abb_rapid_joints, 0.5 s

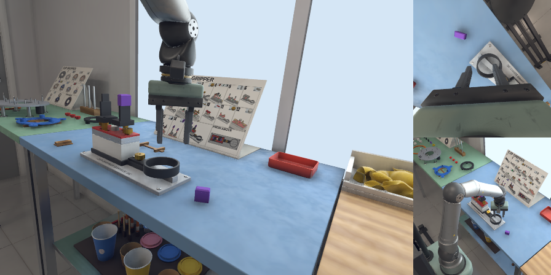R joints -17 13 -11 116 4 51 133, 461 50 117, 0 0 -100, -76 65 1, 48. Torso joints 475. Base. Camera 114 -286 246, 79 56 -25, 59 -80 8
MoveAbsJ [-16.6,13.1,-11.2,116.2,3.6,51.1,133.5], vmax, fine, tool0;
g_MoveTo 47.8;
Set_torso [475.3];
Set_base [0.0,0.0,0.0];

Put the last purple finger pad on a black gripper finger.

MoveAbsJ [-10.2,18.4,-16.7,120.0,7.6,42.8,137.2], vmax, fine, tool0;
Set_base [0.0,0.2,0.0];
